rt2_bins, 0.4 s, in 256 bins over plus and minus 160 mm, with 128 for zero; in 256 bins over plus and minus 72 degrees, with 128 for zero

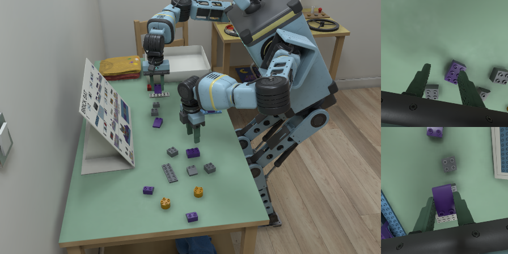R 540 22 108, 0 0 -100, 100 -1 0, 31. L 423 342 68, -4 -3 -100, -33 94 -2, 49. Base. Camera 559 1457 893, -9 -81 -57, -99 12 -1

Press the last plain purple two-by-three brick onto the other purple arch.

0 128 128 128 128 128 128 254 133 148 117 129 125 113 142 128 128 128
